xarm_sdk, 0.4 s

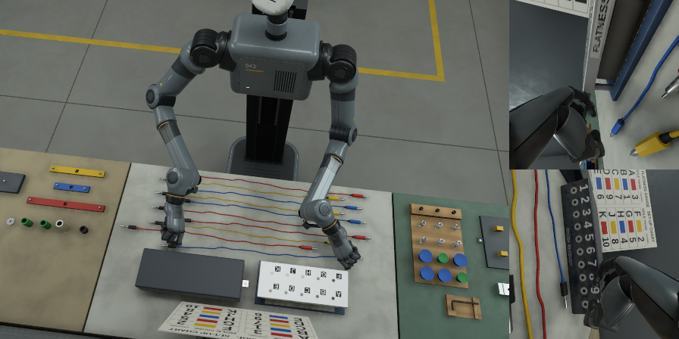R 633 -295 75, 49 -49 -72, 83 53 20, 13, tips 17 26 108, 26 67 109, 6 44 75, -13 40 67. L 604 363 54, 0 72 -70, -96 -19 -19, 13, tips 18 -26 107, 26 -66 109, 6 -44 75, -13 -40 67. Base. Camera 965 22 1394, -44 -3 -90, -12 99 3
right.set_servo_cartesian([632.6, -295.3, 75.2, 164.6, 41.5, 112.3])
right.set_gripper_position(114)
right.move_thumb(17.4, 25.9, 107.7)
right.move_index(25.8, 66.8, 109.0)
right.move_middle(5.6, 43.8, 75.4)
right.move_ring(-13.1, 39.9, 66.5)
left.set_servo_cartesian([604.3, 363.2, 53.8, -164.4, 43.7, -67.6])
left.set_gripper_position(114)
left.move_thumb(17.6, -25.7, 107.4)
left.move_index(25.7, -66.2, 108.7)
left.move_middle(5.6, -43.9, 75.0)
left.move_ring(-13.1, -40.3, 66.8)
base.move(0.0, 0.0, 0.0)

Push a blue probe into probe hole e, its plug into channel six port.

right.set_servo_cartesian([645.9, -285.0, 43.5, 163.7, 43.4, 113.4])
right.set_gripper_position(113)
right.move_thumb(17.3, 25.4, 107.3)
right.move_index(25.7, 67.1, 109.1)
right.move_middle(5.6, 43.5, 75.3)
right.move_ring(-13.0, 39.9, 66.8)
left.set_servo_cartesian([604.0, 362.9, 39.8, -164.3, 43.7, -67.7])
left.move_thumb(17.5, -25.9, 107.0)
left.move_index(25.7, -66.7, 108.9)
left.move_middle(5.6, -43.5, 75.3)
left.move_ring(-13.1, -40.3, 66.1)
